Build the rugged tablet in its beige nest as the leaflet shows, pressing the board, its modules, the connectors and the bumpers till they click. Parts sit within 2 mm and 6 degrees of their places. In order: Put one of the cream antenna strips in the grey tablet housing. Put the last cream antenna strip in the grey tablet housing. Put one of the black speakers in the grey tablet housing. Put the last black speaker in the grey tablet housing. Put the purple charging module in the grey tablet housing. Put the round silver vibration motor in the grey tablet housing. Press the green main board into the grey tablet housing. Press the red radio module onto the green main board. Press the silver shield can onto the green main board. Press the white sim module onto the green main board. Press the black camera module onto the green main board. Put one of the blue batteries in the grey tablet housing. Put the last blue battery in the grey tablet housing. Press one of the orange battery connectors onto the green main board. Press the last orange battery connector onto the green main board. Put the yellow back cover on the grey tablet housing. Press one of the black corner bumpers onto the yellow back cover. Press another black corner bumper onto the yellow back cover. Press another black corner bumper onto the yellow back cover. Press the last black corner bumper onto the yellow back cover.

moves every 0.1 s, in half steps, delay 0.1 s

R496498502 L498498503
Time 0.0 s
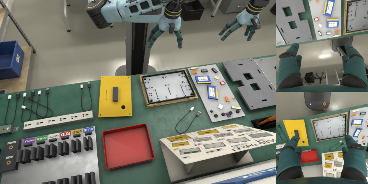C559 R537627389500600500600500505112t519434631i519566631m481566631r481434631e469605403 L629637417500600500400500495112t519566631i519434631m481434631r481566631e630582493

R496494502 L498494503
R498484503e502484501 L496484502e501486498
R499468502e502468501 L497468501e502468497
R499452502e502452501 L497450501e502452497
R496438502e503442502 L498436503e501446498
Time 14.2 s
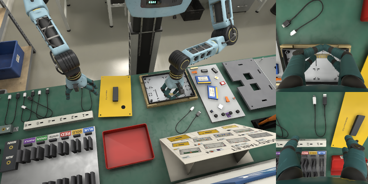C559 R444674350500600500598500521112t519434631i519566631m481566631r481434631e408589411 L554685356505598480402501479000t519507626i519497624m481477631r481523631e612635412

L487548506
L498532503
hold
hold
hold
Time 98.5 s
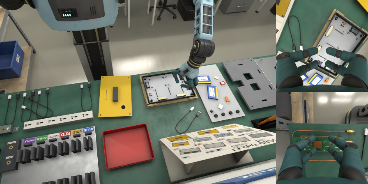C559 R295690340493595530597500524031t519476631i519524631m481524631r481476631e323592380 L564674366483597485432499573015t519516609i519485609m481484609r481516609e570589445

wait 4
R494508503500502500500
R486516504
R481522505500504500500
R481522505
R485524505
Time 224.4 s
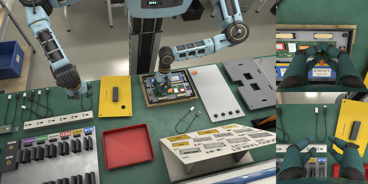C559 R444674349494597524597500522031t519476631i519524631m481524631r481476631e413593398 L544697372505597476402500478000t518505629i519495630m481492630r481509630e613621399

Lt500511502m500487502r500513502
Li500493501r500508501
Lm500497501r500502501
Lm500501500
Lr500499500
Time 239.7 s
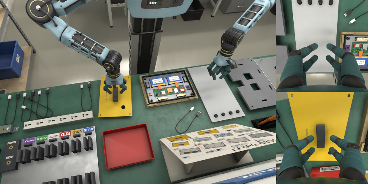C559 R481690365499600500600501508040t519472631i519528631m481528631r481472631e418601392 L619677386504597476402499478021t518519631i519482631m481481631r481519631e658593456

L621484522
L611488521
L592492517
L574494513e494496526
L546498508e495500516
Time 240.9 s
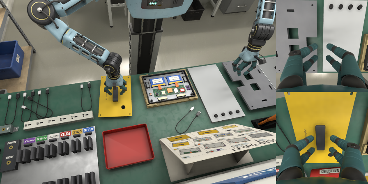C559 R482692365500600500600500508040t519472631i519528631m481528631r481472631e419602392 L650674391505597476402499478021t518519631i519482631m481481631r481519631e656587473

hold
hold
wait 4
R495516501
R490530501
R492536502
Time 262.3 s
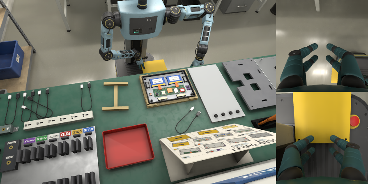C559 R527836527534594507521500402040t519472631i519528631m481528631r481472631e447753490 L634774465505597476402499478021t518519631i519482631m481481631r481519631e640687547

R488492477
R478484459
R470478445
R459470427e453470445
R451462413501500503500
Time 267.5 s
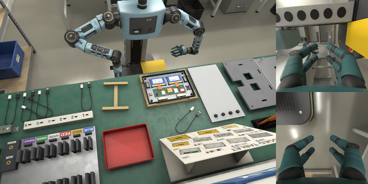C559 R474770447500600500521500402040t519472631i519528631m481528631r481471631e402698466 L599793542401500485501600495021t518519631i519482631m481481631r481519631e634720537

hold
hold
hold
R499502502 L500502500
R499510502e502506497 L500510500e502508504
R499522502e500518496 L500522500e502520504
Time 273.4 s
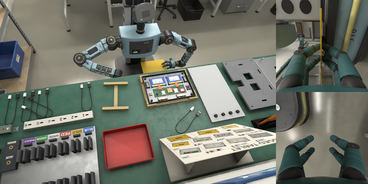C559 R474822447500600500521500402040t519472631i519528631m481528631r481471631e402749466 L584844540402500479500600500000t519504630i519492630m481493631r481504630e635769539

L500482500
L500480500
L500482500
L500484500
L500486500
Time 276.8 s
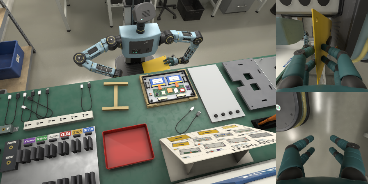C559 R474820447500600500521500402040t519472631i519528631m481528631r481471631e402748466 L584823532402500479500600500000t518503629i519492631m481492631r481503629e641747541

R499446502e499454502 L499446502e501446503
R500446500e500454500 L499446502e501446503
R500452500e500458500 L499450502e500452500
R500454500e500456500 L500452500e500454500
R499456502e500456500 L500454500e500456500
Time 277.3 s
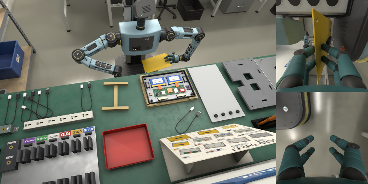C559 R474810447500600500521500402040t519472631i519528631m481528631r481471631e402738466 L584813532402500479500600500000t518503629i519492631m481492631r481503629e641736542

R500458500e500458500 L500458500e500458500
R500462500e501460498 L500460500e499462497
R500456500e501456498 L499456502t500476484i500542461r501465471e499456497
R499454502e500452500 L499452502e500454500
R499454502e500454500 L499454502e500456500
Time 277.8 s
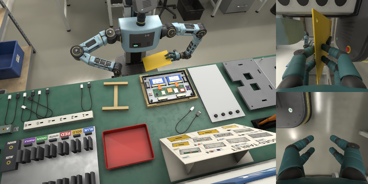C559 R474801447500600500521500402040t519472631i519528631m481528631r481471631e402729466 L584804532402500479500600500000t518503629i519492631m481492631r481503629e641727541

R499458502e500458500 L500458500e500458500
R500460500e500460500 L498460499e500462500
R500462500e500462500 L498462499e500462500
R500462500e500462500 L499462502m500543460e500462500
R499458502e500460500 L499458502e500460500
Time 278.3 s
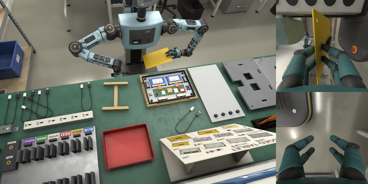C559 R474792447500600500521500402040t519472631i519528631m481528631r481471631e402720466 L584795532402500479500600500000t518503629i519492631m481492631r481503629e641718542

R497460501e500460500 L499458502e499458497
R497456501e500456500 L500454500e499454497
R500456500e500454500 L500454500e499456497
R500450500e500450500 L500450500e500450500
R499452502e501452498 L499452502e500454500
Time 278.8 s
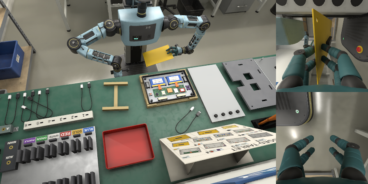C559 R474783447500600500521500402040t519472631i519528631m481528631r481471631e402711466 L584786532402500479500600500000t518503629i519492631m481492631r481503629e641709541

R499454502e500456500 L499454502i500542460r501465472e500454500
R499456502e500458500 L499454502e500456500
R500456500e500458500 L500456500e500456500
R500460500e500458500 L498458499e500460500
R500460500e500460500 L498460499e498462499
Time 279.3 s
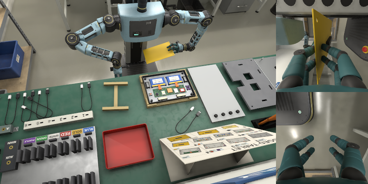C559 R474773447500600500521500402040t519472631i519528631m481528631r481471631e402702466 L584776532402500479500600500000t518503629i519492631m481492631r481504629e641700542

R499466502e503458499 L499464502e499466497
R499474502e503466499 L499474502e498474496
hold
Lt500476485m501543459r501466472
hold
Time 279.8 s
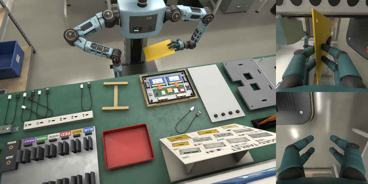C559 R474767447500600500520500402040t519472631i519528631m481528631r481471631e402694466 L584770532402500479500600500000t518503629i519492631m481492631r481504629e641694541

hold
L498498499496500500500
L498498496489500498500
L497498494481500496500
L496500491475500495500i501543459r501466472
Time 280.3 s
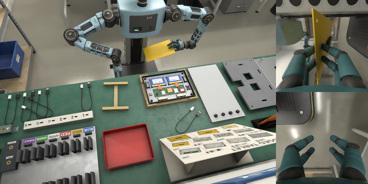C559 R474767447500600500521500402040t519472631i519528631m481528631r481471631e402694466 L584770532402500479501600497000t518503629i519492631m481492631r481504629e641693541

L495502485468500495500
L493502480464500495500
L491504476458500492500
L490504473455500490500
L489504471452500491500
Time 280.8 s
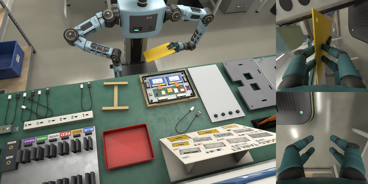C559 R474767447500600500521500402040t519472631i519528631m481528631r481471631e402694466 L583770528402500479506596472000t518503629i519492631m481492631r481504629e641694541

L488504465452500491500
L487506462450500490500
L487506460450500490500
L486506457450500490500t500477486m501543458r501466473
L484508456452500491500
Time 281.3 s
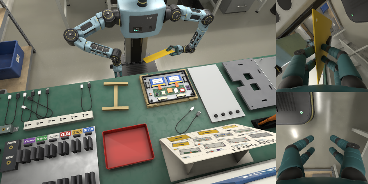C559 R474767447500600500521500402040t519472631i519528631m481528631r481471631e402694466 L580772520402500479513579440000t518503629i519492631m481492631r481504629e641696539

L483508453452500491500
L484508451452500491500
L484508449450500490500
L484508449450498490500
L482508448450498490500
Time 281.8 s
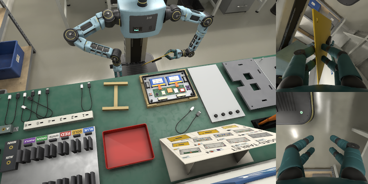C559 R474767447500600500521500402040t519472631i519528631m481528631r481471631e402694466 L577774510402500480517552416000t518504629i519492630m481492631r481504629e640700537

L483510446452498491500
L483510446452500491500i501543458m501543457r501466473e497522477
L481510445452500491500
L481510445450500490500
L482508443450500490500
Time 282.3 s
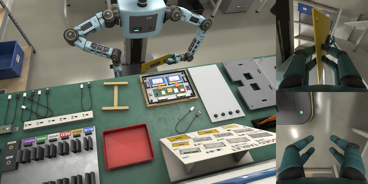C559 R474767447500600500521500402040t519472631i519528631m481528631r481471631e402694466 L573776498402500479520519404000t518504629i519492630m481492631r481504629e639704534

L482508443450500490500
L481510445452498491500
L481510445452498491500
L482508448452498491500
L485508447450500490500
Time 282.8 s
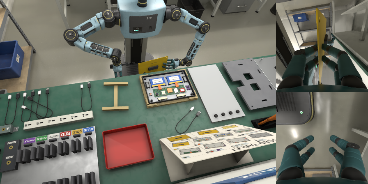C559 R474767447500600500521500402040t519472631i519528631m481528631r481471631e402694466 L570779486402500479520482404000t518504630i519493630m481493630r481504630e638710529

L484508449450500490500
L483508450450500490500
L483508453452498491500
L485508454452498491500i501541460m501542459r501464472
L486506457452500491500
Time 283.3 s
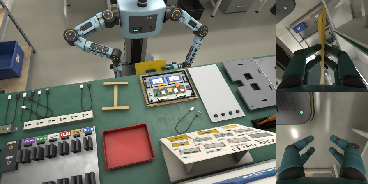C559 R474767447500600500521500402040t519472631i519528631m481528631r481471631e402694466 L566781475402500480517448416000t518505630i519494629m481494630r481505630e635716525

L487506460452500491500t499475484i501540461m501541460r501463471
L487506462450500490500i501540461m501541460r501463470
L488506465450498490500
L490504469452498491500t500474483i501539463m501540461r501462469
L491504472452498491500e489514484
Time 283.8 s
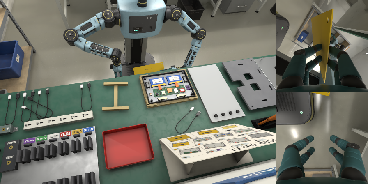C559 R474767447500600500521500402040t519472631i519528631m481528631r481471631e402694466 L564783467402500480512421440000t518506631i519495628m481494629r481506631e632721522

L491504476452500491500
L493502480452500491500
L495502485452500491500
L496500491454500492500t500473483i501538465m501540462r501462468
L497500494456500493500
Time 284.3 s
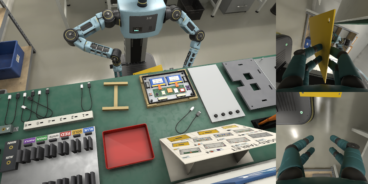C559 R474767447500600500521500402040t519472631i519528631m481528631r481471631e402694466 L562783462402500480506404472000t518506631i519495628m481495629r481506631e629724519

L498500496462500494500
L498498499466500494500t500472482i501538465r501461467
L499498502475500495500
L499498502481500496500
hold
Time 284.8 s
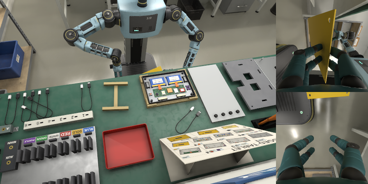C559 R474767447500600500521500402040t519472631i519528631m481528631r481471631e402694466 L562784461402500480500400496000t518506631i519495628m481495629r481506631e628725520

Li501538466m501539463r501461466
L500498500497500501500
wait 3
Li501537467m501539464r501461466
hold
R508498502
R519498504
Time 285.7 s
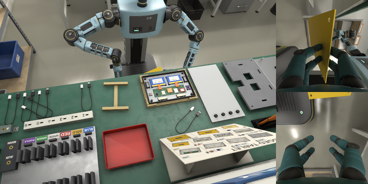C559 R474767447500600500521500402040t519472631i519528631m481528631r481471631e402694466 L562783461402500480500400500000t518506631i519495628m481495629r481506631e628725520

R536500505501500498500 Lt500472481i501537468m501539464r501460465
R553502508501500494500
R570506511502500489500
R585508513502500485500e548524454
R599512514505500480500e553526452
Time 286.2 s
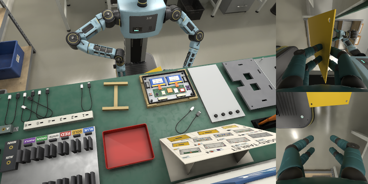C559 R482767448503600501521500402040t519472631i519528631m481528631r481471631e407697460 L562783461402500480500400500000t518506631i519495628m481495629r481506631e628725520

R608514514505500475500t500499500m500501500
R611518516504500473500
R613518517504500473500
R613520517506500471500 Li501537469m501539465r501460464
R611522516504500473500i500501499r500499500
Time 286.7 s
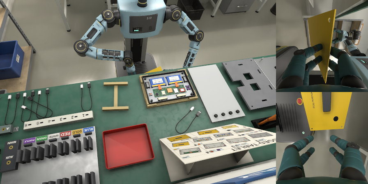C559 R505771451518598505521501402041t519471631i519528631m481529631r481471631e420705451 L562784461402500480500400500000t518506631i519495628m481495629r481506631e628725520

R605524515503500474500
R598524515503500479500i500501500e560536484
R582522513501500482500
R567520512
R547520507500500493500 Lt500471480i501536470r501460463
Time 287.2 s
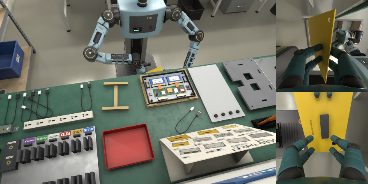C559 R527776454534594508521501402042t519471631i519529631m481529631r481471631e433713447 L562784461402500480500400500000t518506631i519495628m481495629r481506631e628725520

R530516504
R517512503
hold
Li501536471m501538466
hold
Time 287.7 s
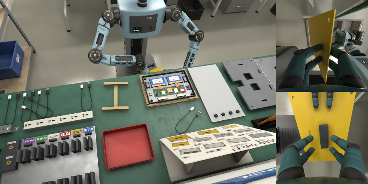C559 R534779455536593508521500402042t519471631i519530631m481529631r481471631e439716446 L562784461402500480500400500000t518506631i519495628m481495629r481506631e628725520

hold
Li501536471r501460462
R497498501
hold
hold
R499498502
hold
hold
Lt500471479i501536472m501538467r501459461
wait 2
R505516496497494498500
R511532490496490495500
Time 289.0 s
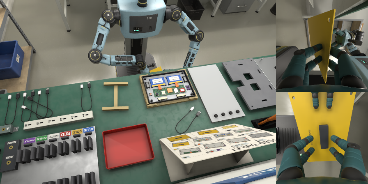C559 R534779455536593508521500402042t519471631i519530631m481529631r481471631e439716447 L562784461402500480500400500000t518506631i519495629m481495629r481506631e628725520

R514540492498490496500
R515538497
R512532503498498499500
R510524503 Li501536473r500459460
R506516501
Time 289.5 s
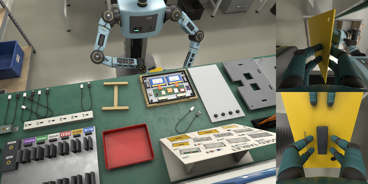C559 R537786454538592508526498403042t519471631i519530631m481529631r481471631e442719447 L562784461402500480500400500000t518506631i519495629m481495629r481506631e628725520

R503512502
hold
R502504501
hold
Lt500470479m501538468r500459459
